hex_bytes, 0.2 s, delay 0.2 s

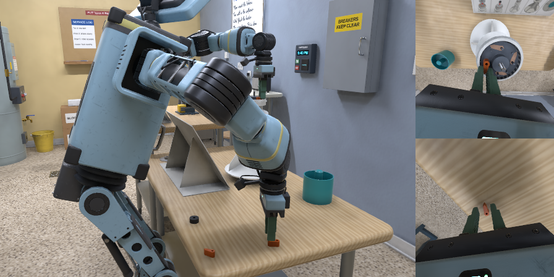R 165 454 778, 0 100 0, 2 0 100, 26. L 218 140 1293, 0 100 0, -16 0 99, 8. Base. Camera 494, 0 24 97, 100 1 0

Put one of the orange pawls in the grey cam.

800800800800800800C2E800800800800800800CA2800800800
